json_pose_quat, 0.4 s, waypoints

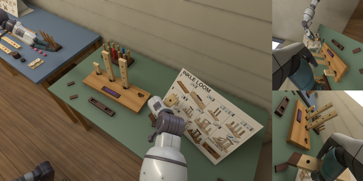R 882 -226 930, 50 5 -86, 18 97 16, 23, tips 21 28 153, 23 86 155, 9 56 78. L 613 429 1080, 58 0 -82, -14 98 -10, 37, tips 21 -19 153, 21 -97 155, 9 -54 93. Base. Camera 545 -456 1637, 36 46 -81, 76 -65 -3
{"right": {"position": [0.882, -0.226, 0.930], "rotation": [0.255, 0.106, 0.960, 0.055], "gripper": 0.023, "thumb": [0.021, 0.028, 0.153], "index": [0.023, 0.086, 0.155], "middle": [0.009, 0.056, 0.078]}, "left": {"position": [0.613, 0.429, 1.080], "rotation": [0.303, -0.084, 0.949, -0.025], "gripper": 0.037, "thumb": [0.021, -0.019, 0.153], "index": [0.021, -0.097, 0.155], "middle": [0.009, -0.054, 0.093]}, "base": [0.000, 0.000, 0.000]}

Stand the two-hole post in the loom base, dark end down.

{"right": {"position": [0.908, -0.086, 0.954], "rotation": [0.373, -0.083, 0.924, 0.022], "gripper": 0.007, "thumb": [0.023, 0.054, 0.147], "index": [0.026, 0.061, 0.148]}, "left": {"position": [0.612, 0.429, 1.080]}}
